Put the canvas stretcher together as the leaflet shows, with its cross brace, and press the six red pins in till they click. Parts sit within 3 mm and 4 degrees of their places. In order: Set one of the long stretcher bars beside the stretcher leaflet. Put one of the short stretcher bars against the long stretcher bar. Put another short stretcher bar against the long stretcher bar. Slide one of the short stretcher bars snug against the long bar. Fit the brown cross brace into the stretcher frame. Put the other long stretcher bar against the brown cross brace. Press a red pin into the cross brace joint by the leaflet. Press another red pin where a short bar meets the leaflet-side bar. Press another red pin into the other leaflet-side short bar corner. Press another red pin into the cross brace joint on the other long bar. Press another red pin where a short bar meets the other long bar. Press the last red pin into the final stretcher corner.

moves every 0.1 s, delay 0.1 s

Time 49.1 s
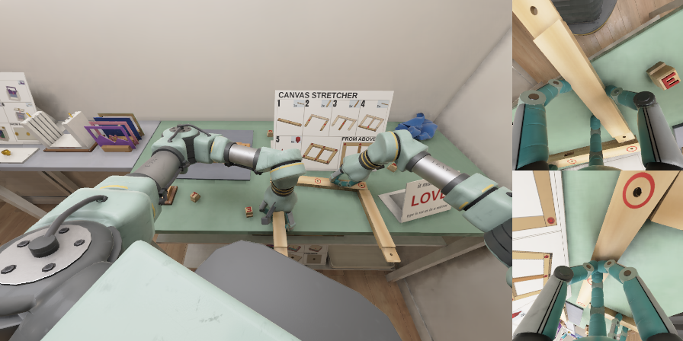C548 R574633358474592528465518408000t500494646i504503646m495503647e610571275 L518636325501600501400501502061t500521647i539473647m461472647e450580345 E527548

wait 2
L495499501500503500500
L489499502500507501500
L485499503500510501500
L485499503500510501500
L489500504499507500500
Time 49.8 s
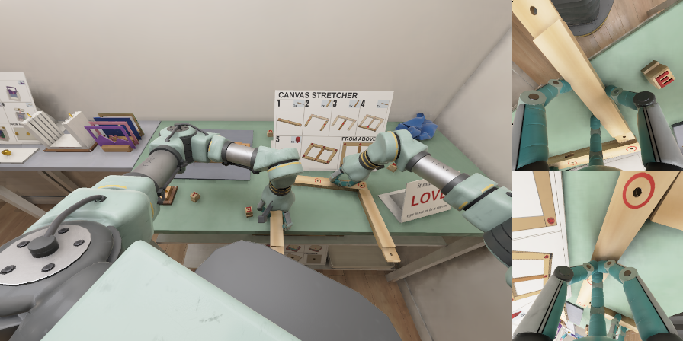C548 R574633358474592528465518408000t500494646i504503646m495503647e609571275 L515636325500600500400500507061t500521647i539473647m461472647e448580345 E527548

L494500507
L499500510
L501500513
L502500515
L502499517
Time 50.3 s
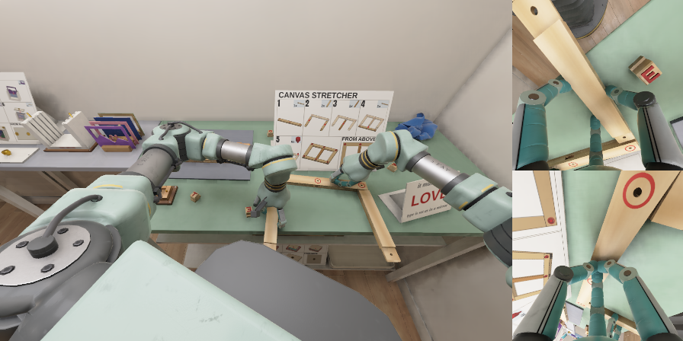C548 R574633358474592528465518408000t500494646i504503646m495502647e610571275 L513636328500600499401501513062t500521647i539473647m461472647e445578345 E527548

L502499517
L503499515
L502499513
L502500509
L501500506
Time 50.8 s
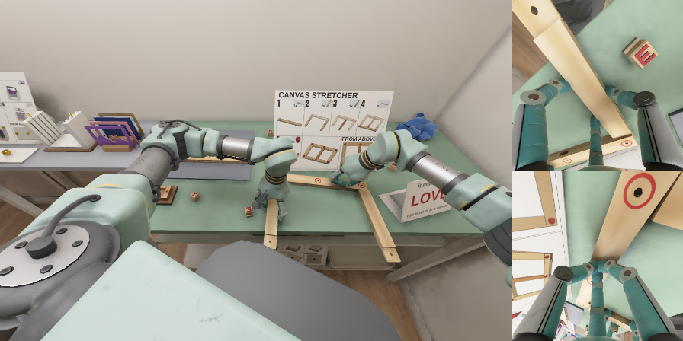C548 R574633358474592528465518408000t500494646i504503646m495502647e610571275 L514636334501600499401501513062t500521647i539473647m461472647e444577345 E527548

hold
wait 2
L500500501
hold
L500500502
L500500502
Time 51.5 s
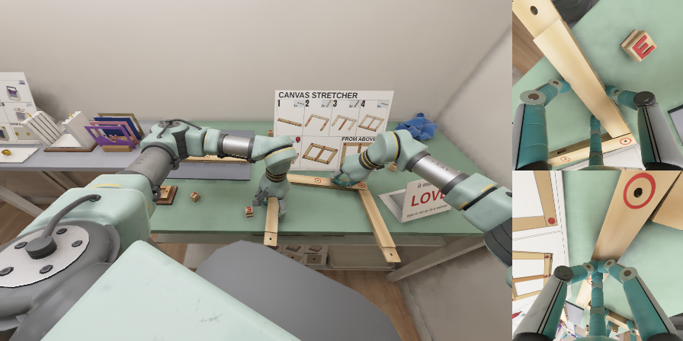C548 R574633358474592528465518408000t500494646i504503646m495502647e610571275 L514636336501600499401501513062t500521647i539473647m461472647e444577345 E527548

hold
hold
hold
L500500500t500508500i509495500m491495500
Lt500505498i510494500m490494500
Lt500505498i510494500m490494500
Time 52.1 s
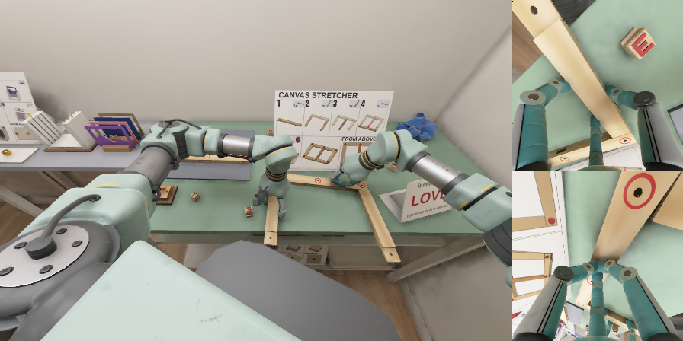C548 R574633358474592528465518408000t500494646i504503646m495502647e610571275 L514636336501600499401501513063t500522647i540472647m460472647e444577346 E527548

L500500499500501500500t500507499i508496499m492496499
L500499499t500511501i503501500m497501500
Lt500509501i501503499m499503499
Lt500505501i499504500m501504500
hold
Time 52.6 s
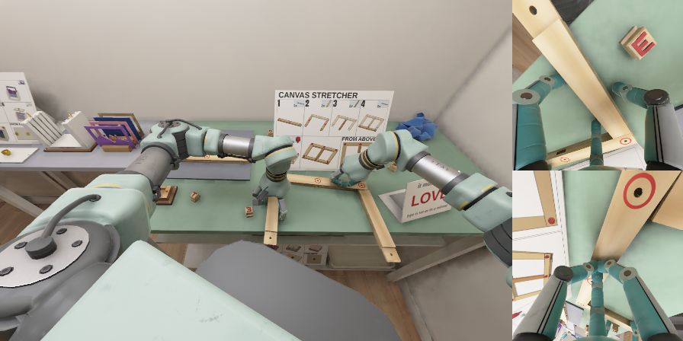C548 R574633358474592528465518408000t500494646i504503646m495502647e610571275 L514637336501600499401501514087t500535646i551468647m449468647e444577345 E527548

Lm500502500
Li500501500
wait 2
L500488500
R499504498 L503476500
R498494498 L513461501500499500500
R498481496 L525455501500497500500
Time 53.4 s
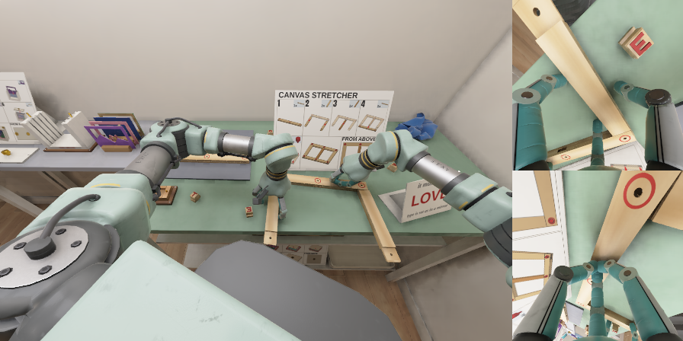C548 R574633358474592528465518408000t500494646i504503646m495502647e610571275 L514634336501600499401501514085t500536647i550471647m450471647e445576346 E527548

R499463489499500499500 L541461500500496500500
R502449478499500498500 L553472497500494500500
R506452460498500497500 L562485496500494500500
R510464445496500497500 L566493496500493500500
R515479432495500496500 L561497497501494500500
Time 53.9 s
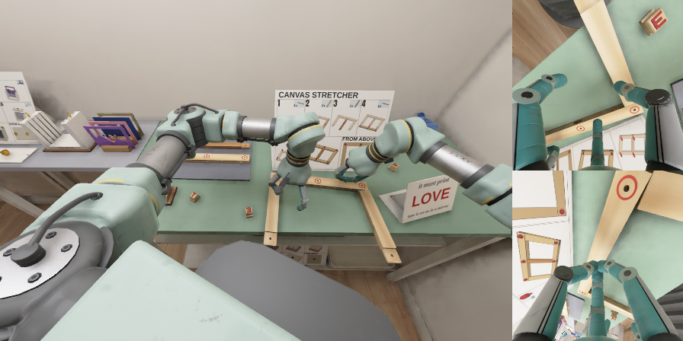C548 R574621352476593527465518408000t500494646i505503647m495503647e614563271 L529621336501600499400501509085t500536647i550471647m450471647e460568347 E527548

R520488426494500495500 L550499497501494500500
R527495424493500494500 L532499498
R535499425492500494500
R544500430492500493500 L505498499
R551499435491500493500
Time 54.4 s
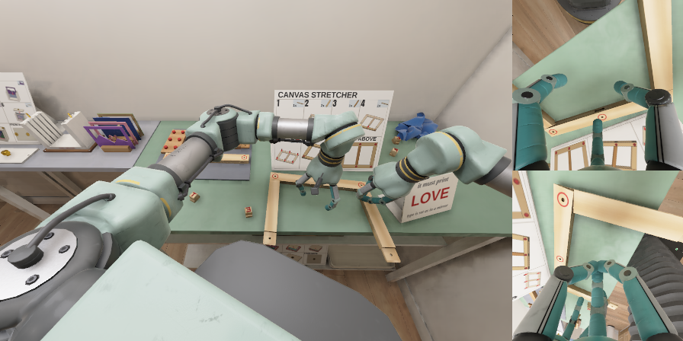C548 R582616325482596521466514407000t500494646i505503647m495503647e628557254 L547621335500600500400500502085t500536647i550471647m450471647e477567344 E527548

R558498444491500493500
R563498452492500493500
R569498460492500494500
R573496468492500494500
R576494475493500494500
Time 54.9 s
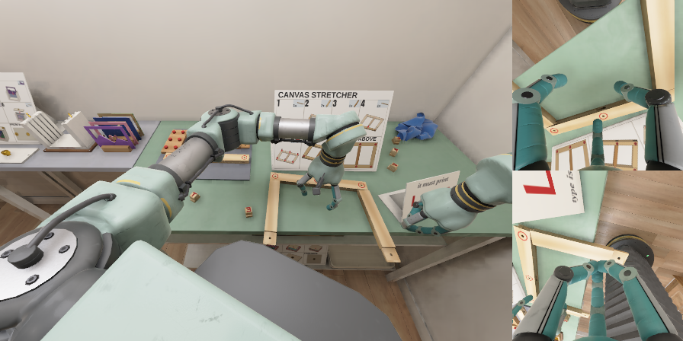C548 R605616303491599510467507406000t500494646i505503647m495503647e637552233 L548621336500600500400500502085t500536647i550471647m450471647e478567344 E527548

R575493481493500494500
R567493487494500495500
R554494491495500495500
R534495494
R517497497
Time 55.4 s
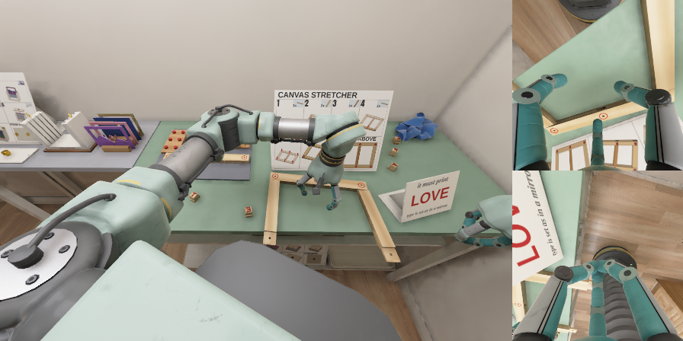C548 R633614296497600502467501406000t500494646i505503647m495503647e639548225 L548621336500600500400500502085t500536647i550471647m450471647e478567344 E527548

hold
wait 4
L498499499
hold
hold
hold
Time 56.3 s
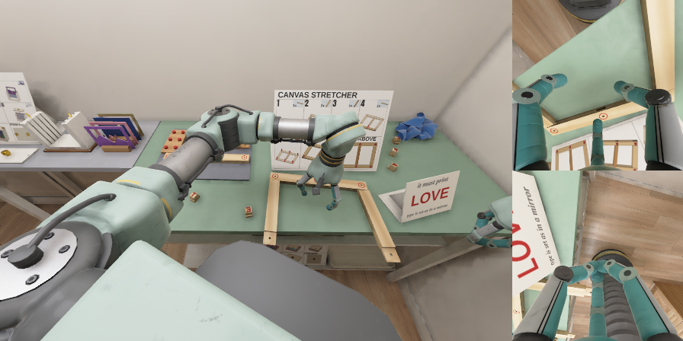C548 R638614295499600500467500406000t500494646i505503647m495503647e639547225 L548621336500600500400500502085t500536647i550471647m450471647e478567344 E527548

hold
R499498499 B500499495
B502498482
B503496465
B504495455
B503494458
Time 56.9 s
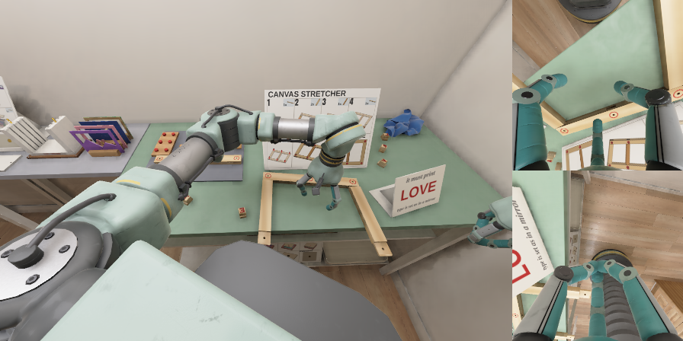C548 R639614295500600500467500406000t500494646i505503647m495503647e639547227 L548621335501600500400501502085t500536647i550471647m450471647e476568344 E527548

B502496473
hold
hold
hold
hold
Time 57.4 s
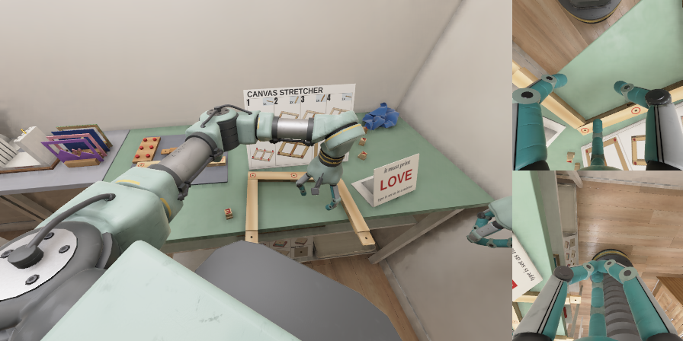C548 R638614295499600500467500406000t500494646i505503647m495503647e639547225 L547621336500600500400500502085t500536647i550471647m450471647e477567345 E527548

hold
hold
hold
hold
hold
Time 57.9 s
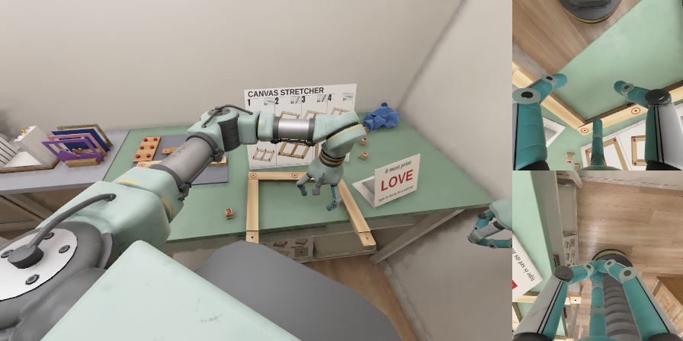C548 R638614295499600500467500406000t500494646i505503647m495503647e639547225 L548621336500600500400500502085t500536647i550471647m450471647e477568344 E527548

hold
hold
hold
L510499499500499500500
L522499499500498500500
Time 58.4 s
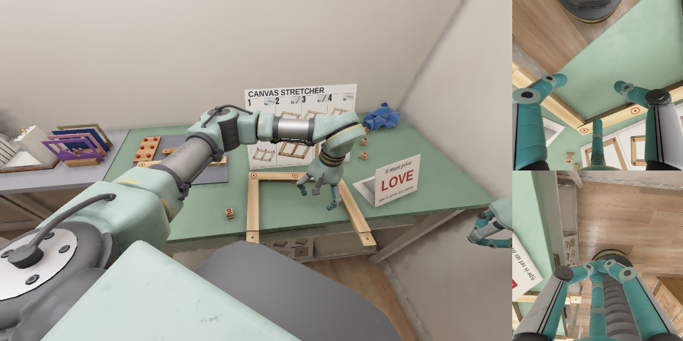C548 R638614295499600500467500406000t500494646i505503647m495503647e639547225 L548621336500600500400500502085t500536647i550471647m450471647e478568344 E527548

L540500499500496500500
L552501499500495500500
L557502499500494499500
L555503499500494499500
L552507499500494499500
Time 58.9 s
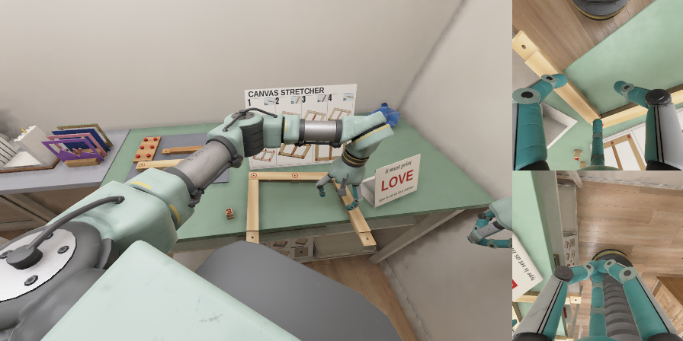C548 R638614295499600500467500406000t500494646i505503647m495503647e639547225 L565622336500600499400500496085t500536647i550471647m450471647e492567339 E527548

L548511499501495499500
L536517499501496499500
L522520499
L509516499
hold
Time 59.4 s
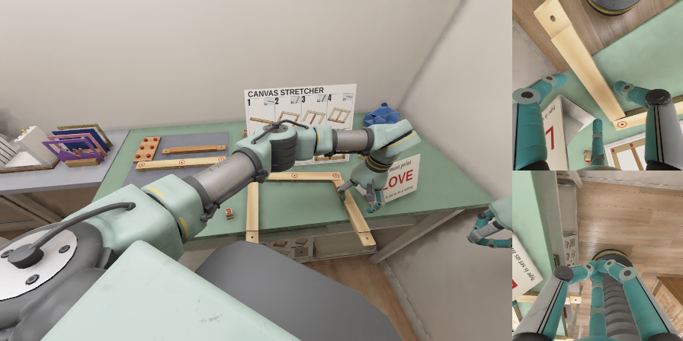C548 R638614295499600500467500406000t500494646i505503647m495503647e638547225 L580627336500600500401500490085t500536647i550471647m450471647e509567328 E527548

hold
hold
hold
hold
L499506499
L498514498
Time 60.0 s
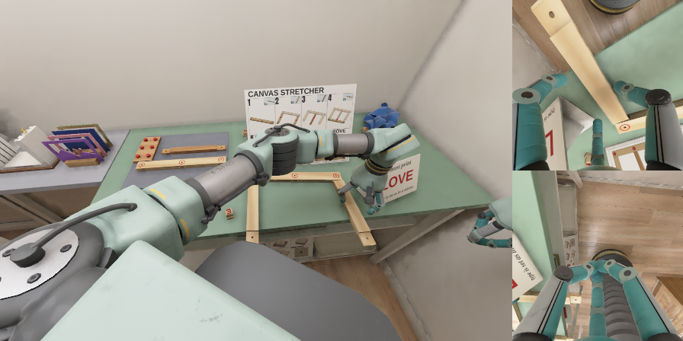C548 R638614295499600500467500406000t500494646i505503647m495503647e639547225 L581629335501600500401501490085t500536647i550471647m450471647e510569327 E527548

L498520498
L498520498
hold
L499507499500500500500
L498501499
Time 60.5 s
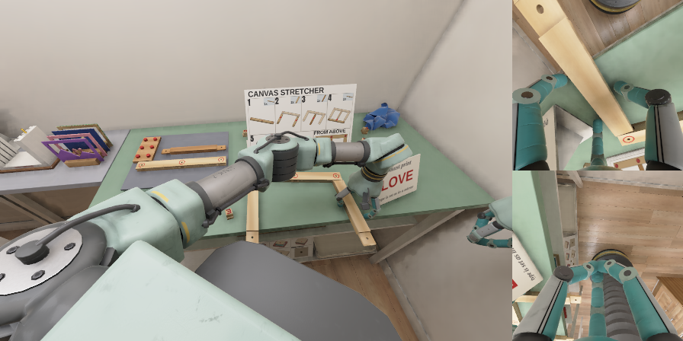C548 R638614295499600500467500406000t500494646i505503647m495503647e639547225 L581636335501600500401501490085t500536647i550471647m450471647e510573325 E527548

hold
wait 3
Lt500491500i490506500m508505500
Lt500493502m510506500
Lt500493501i490506500m510506500
Lt500492500i491505500m509505500
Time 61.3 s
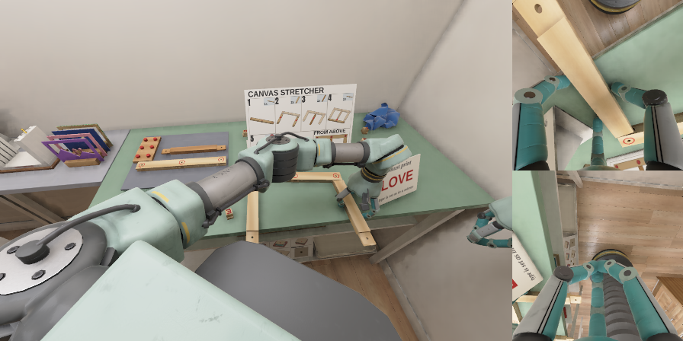C548 R638614295499600500467500406000t500494646i505503647m495503647e639547225 L581636335501600500401501490072t500530647i544475647m455474647e510573325 E527548

Lt500490499i493504500m508504500
Lt500489498i491505499m509505499
Lt500488498i491507499m509507499
Lt500486496i492509498m508509498
Lt500484494i494512498m506512498
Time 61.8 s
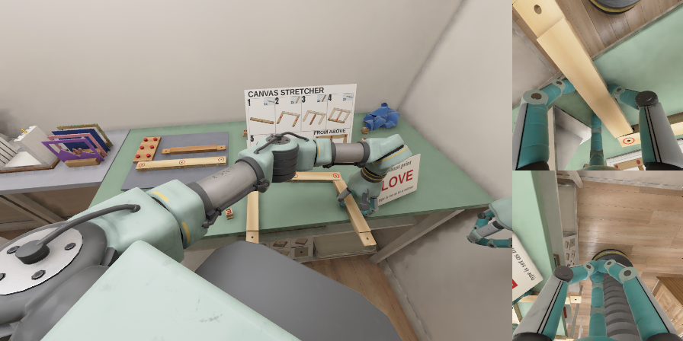C548 R638614295499600500467500406000t500494646i505503647m495503647e639547225 L581636335501600500401501490057t500526649i535476647m465476647e510573325 E527548

L499499499t500482493i494513498m506513498
Lt500482492
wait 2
L496499499500502500500
L493499499500503500500
L490500500500505500500
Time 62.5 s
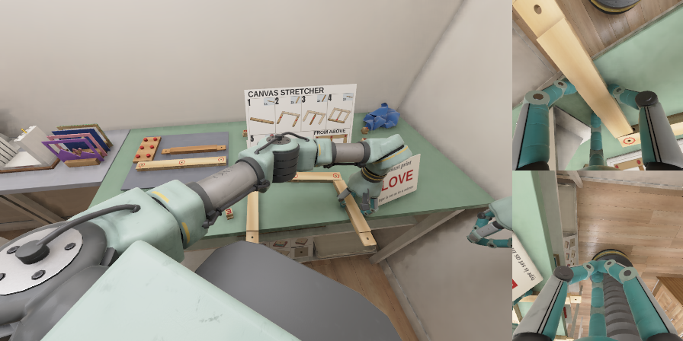C548 R638614295499600500467500406000t500494646i505503647m495503647e639547225 L581636335501600500400500490055t500525648i533477647m467477647e510573325 E527548

L489500500500506500500
L489500500500507500500
L489500499500507500500
L491500499500506500500
L493500499
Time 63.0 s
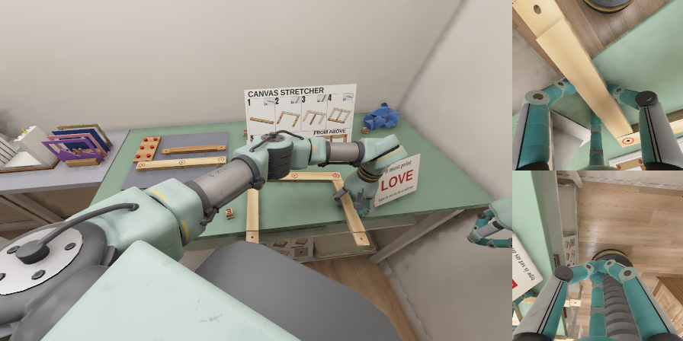C548 R638614295499600500467500406000t500494646i505503647m495503647e639547225 L578636335501600500400501498055t500525648i533477647m467477647e507574328 E527548

L495500499
L496500499500501500500
hold
hold
hold
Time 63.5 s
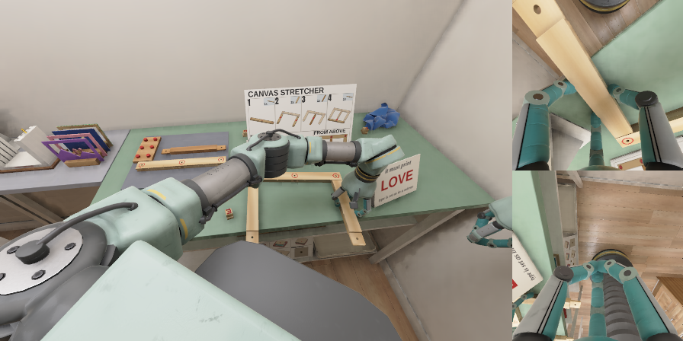C548 R638614295499600500467500406000t500494646i505503647m495503647e639547225 L577636335501600500400501502055t500525648i533477647m467477647e505574329 E527548

Lt500507499i510494501m490494501
Lt500505498
Lt500505498i510494501m490494501
Lt500508499i511494500m489494500
Lt500509501i510496499m491496499
Lt500506501i510497499m495498499
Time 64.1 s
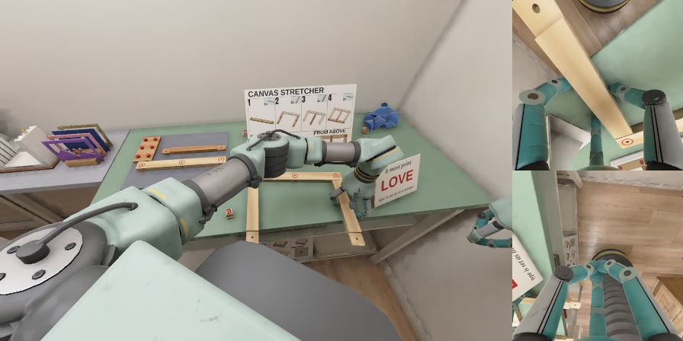C548 R638614295499600500467500406000t500494646i505503647m495503647e639547225 L576637335501600500400501502074t500531646i543471648m456471648e505574329 E527548

Lt500502501m498501499
Lt500499500i501501500
Li499502500m499502500
Li498502500
hold
Lt500499500
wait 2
L498485499i500501500
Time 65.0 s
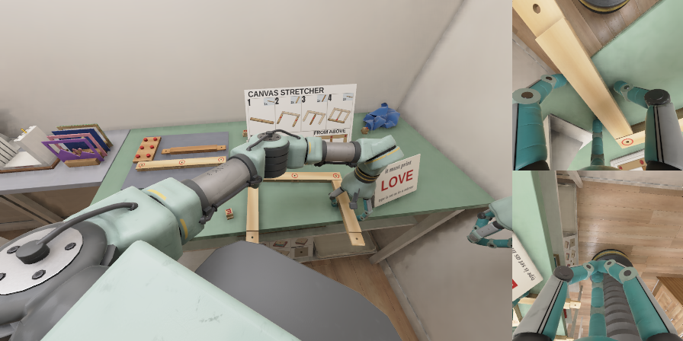C548 R638614295499600500467500406000t500494646i505503647m495503647e639547225 L576637335500600500400500502085t500536647i550470647m450471647e505574329 E527548

L495471499500501500500
L483458502500506500500
L467455507500512500500
L450465513500519500500
L438477517499524500500
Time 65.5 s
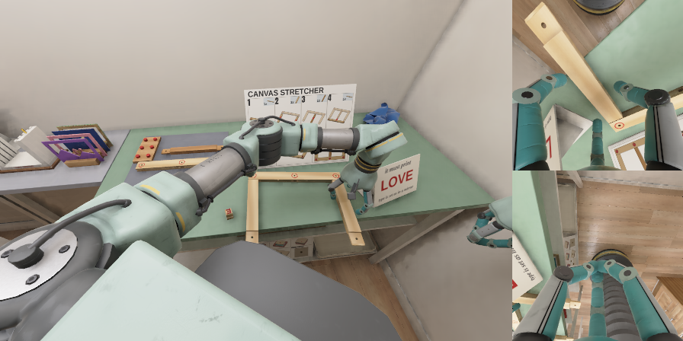C548 R638614295499600500467500406000t500494646i505503647m495503647e638547225 L571625336501600500400501509085t500536647i551471647m450471647e501568333 E527548

L428489521499528500500
L421494522499531500500
L416496523500533500500
L415496523500533501500
L416498525500533501500
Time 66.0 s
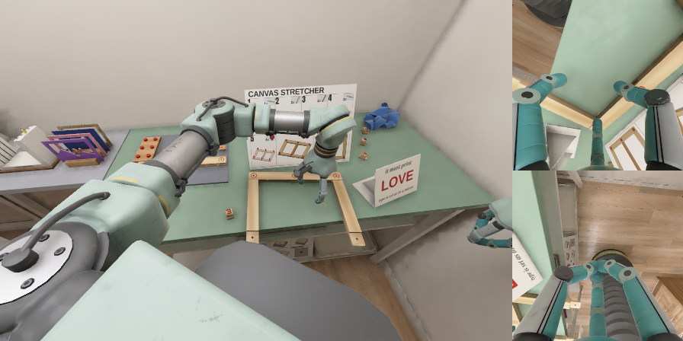C548 R638614295499600500467500406000t500494646i505503647m495503647e639547225 L543621344501600500411501546085t500536647i551471647m450471647e475563346 E527548

L419499527500533501500
L420500531500533501500
L420499534500532500500
L420499537500532500500
L419499538499531500500
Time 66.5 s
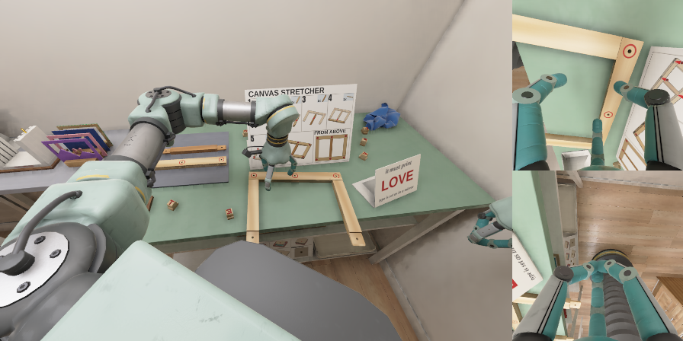C548 R638614295499600500467500406000t500494646i505503647m495503647e639547225 L512621356500600500440500580085t500536647i551471647m450471647e444558349 E527548

L420500539500531501500
L421500540500530501500
L422500541500527500500
L422501541500523500500
L423501541500518500500
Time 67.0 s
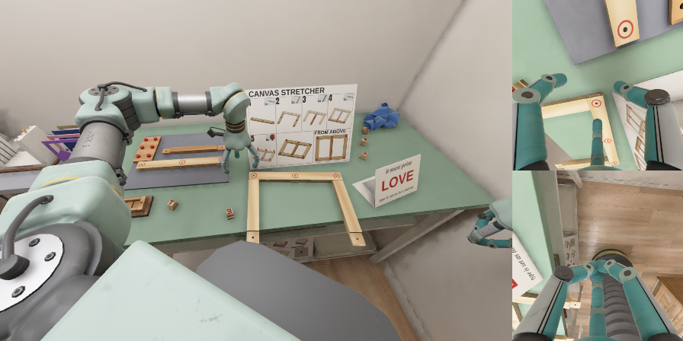C548 R638614295500600500467500406000t500494646i505503647m495503647e639547225 L482622372500600499476501597085t500536647i551471647m450471647e419554343 E527548

L425501541501513500500
L428500543501509501500
L431500544
L436499542
L442499538
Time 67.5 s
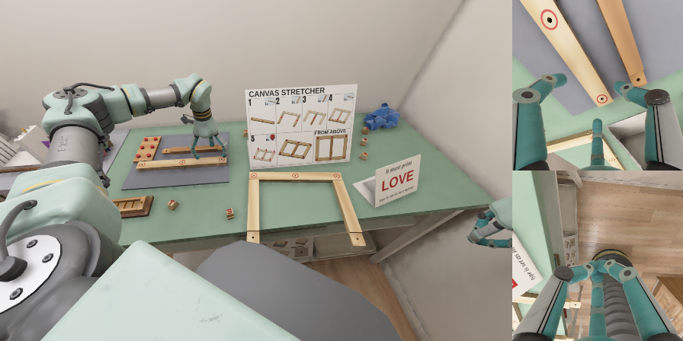C548 R638614295500600500467500406000t500494646i505503647m495503647e640547225 L453622389500600499491501600085t500536647i551471647m450471647e407552337 E527548

L447501535
L452504532
L464511525
L476516516
L489514508
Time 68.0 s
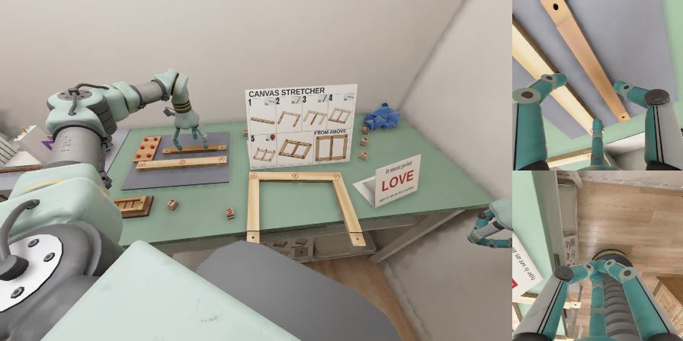C548 R638614295500600500467500406000t500494646i505503647m495503647e640547225 L434625402500600499491501600085t500536647i551471647m450471647e408553337 E527548

hold
L499502500
hold
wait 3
L501498498
L502498497
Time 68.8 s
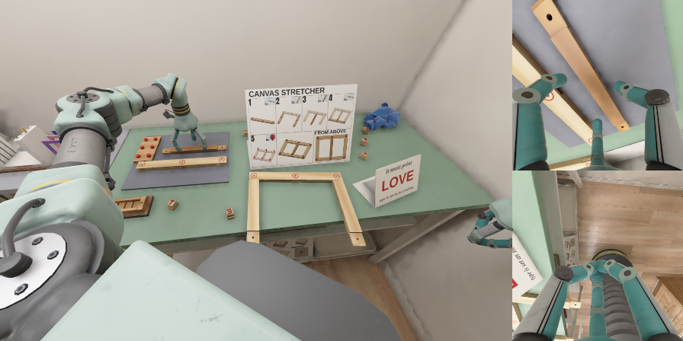C548 R638614295500600500467500406000t500494646i505503647m495503647e640547225 L432628404499600500491500600085t500536647i551471647m450471647e410555338 E527548

hold
hold
hold
L499506500
L498513501500500499500
L498518501
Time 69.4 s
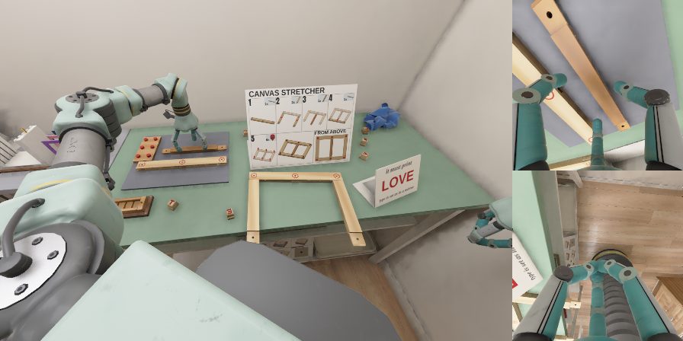C548 R638614295500600500467500406000t500494646i505503647m495503647e640547225 L433628404499600500491500600085t500536647i551471647m450471647e409556338 E527548

L499518500
L500512499500500500500
hold
hold
hold
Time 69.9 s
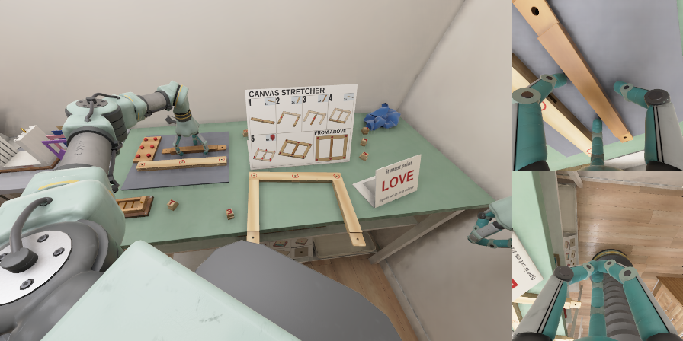C548 R638614295500600500467500406000t500494646i505503647m495503647e640547225 L432634404500600499491501600085t500536647i551471647m450471647e411559339 E527548

hold
Lt500495502i489506500m510506500
hold
Lt500495502i490506500m510506500
Lt500492501i491505500m509505500
Lt500491500i492505500m508505500
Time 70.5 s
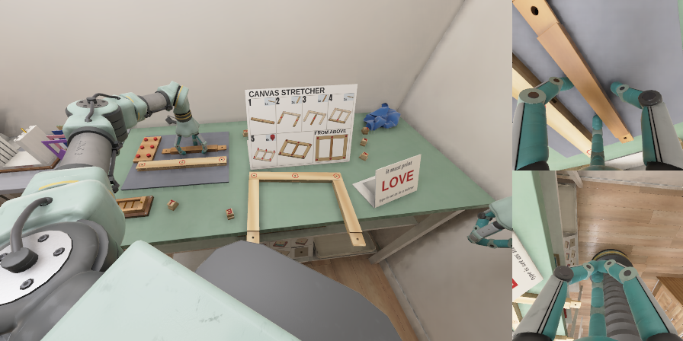C548 R638614295500600500467500406000t500494646i505503647m495503647e640547225 L432635404500600499491501600066t500531649i541477647m460476647e411559339 E527548

Lt500490499i493504500
Lt500489498m504503500
Lt500489498
Lt500489497i497502499m503502499
Lt500487496i496504499m504504499
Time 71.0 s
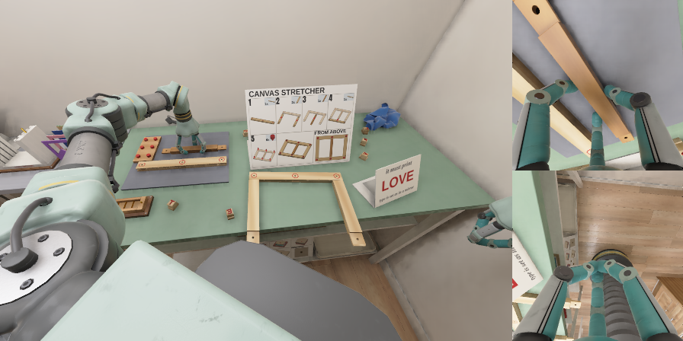C548 R638614295500600500467500406000t500494646i505503647m495503647e640547225 L432634404500600499491501600050t500519649i534479647m466479647e411559339 E527548

Lt500485494i496507498m505507498
Lt500484493i496509498m505510498
Lt500483492i496512498m506513498
Lt500482491i494513498
L500491499
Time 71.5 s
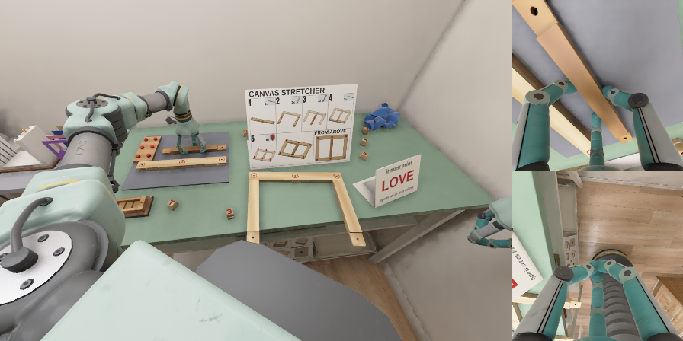C548 R638614295500600500467500406000t500494646i505503647m495503647e640547225 L432635404500600499491501600048t500517649i533478647m467478647e411559339 E527548

L499478499
R493500500 L503465492
R482502501501499501500 L510459476
R464506503502499502500 L518464458
R444508505504498504500 L522475444
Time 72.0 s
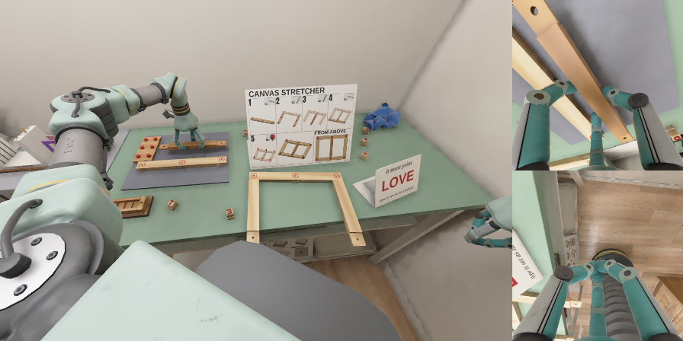C548 R636614295499600501467500405000t500494646i505503647m495503647e639547225 L434625401500600499491501600048t500517648i533479647m467478647e408555337 E527548

R429510509504498505500 L526486433499499500500
R422510514505498506500 L532494425499498500500
R420509521505498506500 L539498422499494500500
R421507528506497507500 L546501423500489500500
R422505534506497507500 L554501429499483499500
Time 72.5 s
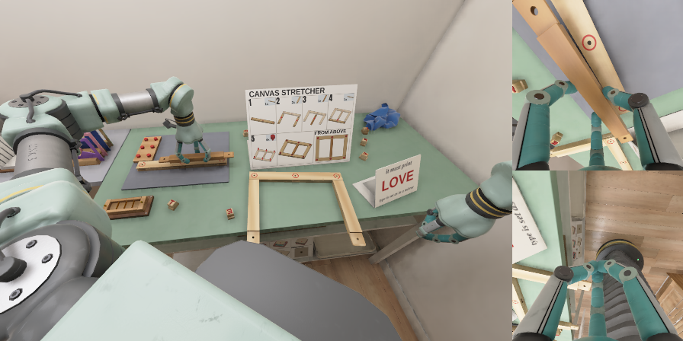C548 R609618301493600506470504405000t500494646i505503647m495503647e638552231 L446621375499600500488500599047t500517648i533479647m467478647e395552328 E527548

R423504539506497507500 L562501438499477499500
R427501544506498507500 L570498447499471499500e534505526
R432499550506497507500 L575497454499466500500
R439498557507497507500 L580496458499463500500
R444498563507497506500 L583497461500461500500
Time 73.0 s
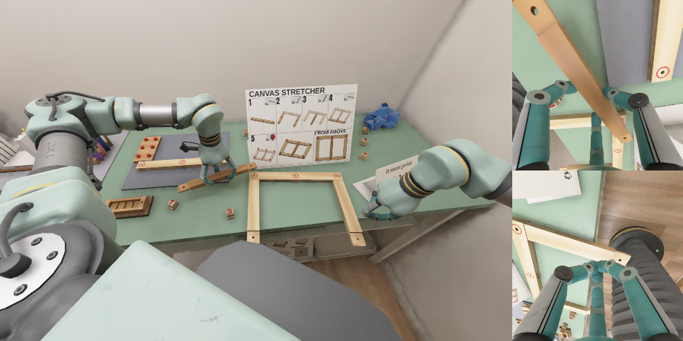C548 R580620318484598513473508404000t500494646i505503647m495503647e630558251 L471621353500600499455501589047t500517648i533479647m467478647e401554333 E527548

R450499568507498506500 L586498461500460500500
R456500571507498506500 L587497460500460499500
R463502572507498506500 L586495459500460499500
R470505571506498505500 L583494459500460499500
R475513564506498504500 L579495461500462500500
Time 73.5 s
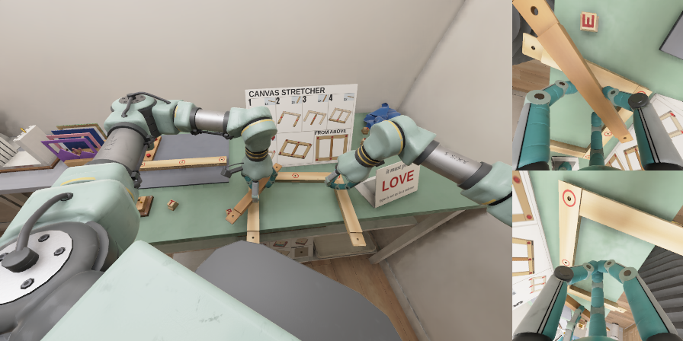C548 R561620346475595520475514404000t500494646i505503647m495503647e614563272 L504620338500600499416500554047t500517648i533479647m467478647e430560346 E527548

R478525554505498504500 L574498464500464500500
R482532538 L568506468500467500500
R488533522 L562518471500471499500
R493528510 L549527477500477499500
R497522503 L531533485500486499500
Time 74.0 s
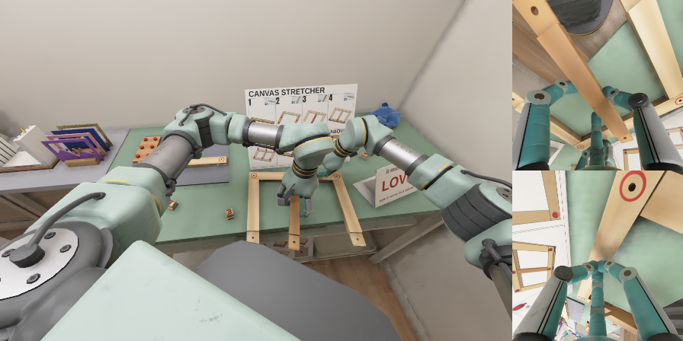C548 R553630364471593524477517404000t500494646i505503647m495503647e596569284 L531623325500600499401500511047t500517648i532479647m467478647e463568347 E527548

R499515501 L515528492
R499508500 L505518497
hold
L500502501
hold
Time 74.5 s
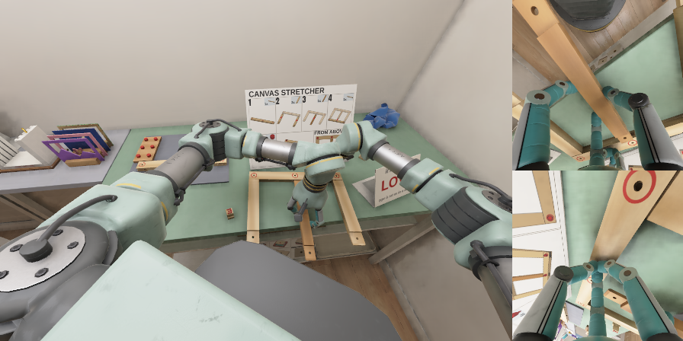C548 R552633366471592525476518405000t500494646i504503646m495502647e594572286 L537631324501600499400501502047t500517648i532479647m467478647e470576345 E527548

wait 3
L499499501
hold
L499499502500499500500
L499499501
hold
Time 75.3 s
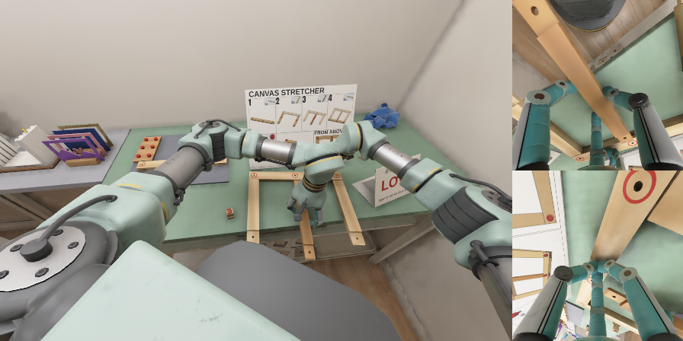C548 R552633366471592525476518405000t500494646i504503646m495503647e594572286 L537632324501600499400501502047t500517648i532479647m467478647e470577345 E527548

hold
L499500500
L499502500
L498505501
L498507501
L498508501
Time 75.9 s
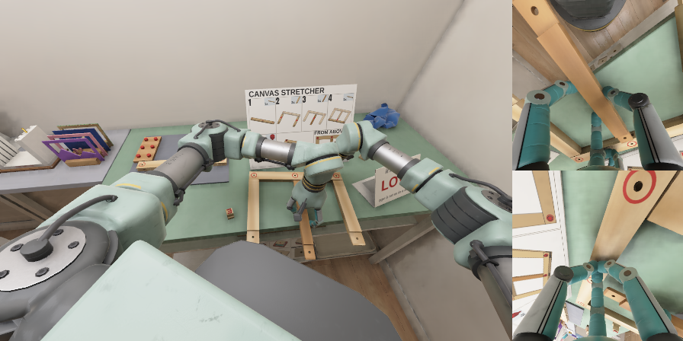C548 R552633366471592525476518405000t500494646i504503646m495503647e594572286 L537632324501600499400501502047t500517648i532479647m467478647e470577344 E527548

L498508501
L498507502
L498507502
L498506503
L498505504
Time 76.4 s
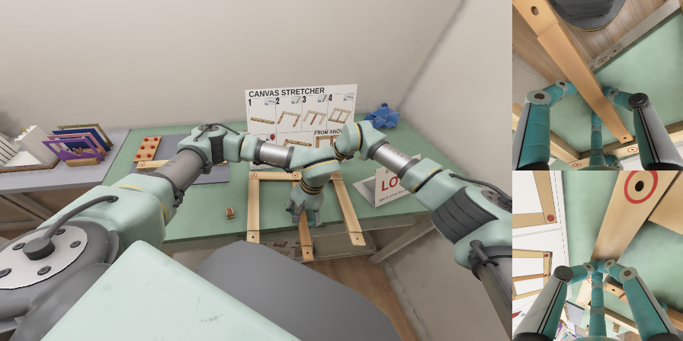C548 R552633366471592525476518405000t500494646i504503646m495502647e594572286 L537636325501600499400501502047t500517648i532479647m467478647e469579344 E527548

L499503506
L499501507
L499501508
L499501508
L499501508
